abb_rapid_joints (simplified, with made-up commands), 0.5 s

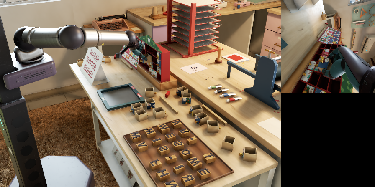R joints 79 79 74 91 -38 29 -107, 613 -219 171, 64 -20 -75, 30 96 0, 25, tips 15 19 124, 15 73 125, 7 45 62, -10 42 56, -22 42 51. Torso joints 756. Base. Camera -401 -1379 788, 57 67 -49, 75 -66 -3
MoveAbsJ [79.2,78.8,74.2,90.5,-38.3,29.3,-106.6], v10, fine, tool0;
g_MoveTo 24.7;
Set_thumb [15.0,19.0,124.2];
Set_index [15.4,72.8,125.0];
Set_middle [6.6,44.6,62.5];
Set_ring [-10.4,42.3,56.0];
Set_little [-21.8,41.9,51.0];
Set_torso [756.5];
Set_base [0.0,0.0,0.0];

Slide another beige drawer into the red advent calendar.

MoveAbsJ [79.4,78.8,74.3,90.5,-38.1,28.3,-106.0], v20, fine, tool0;
g_MoveTo 10.1;
Set_thumb [15.6,30.0,122.3];
Set_index [15.9,61.9,122.7];
Set_middle [6.6,44.6,62.4];
Set_ring [-10.6,42.6,55.7];
Set_little [-21.4,41.9,51.0];
Set_base [0.0,-0.1,0.0];
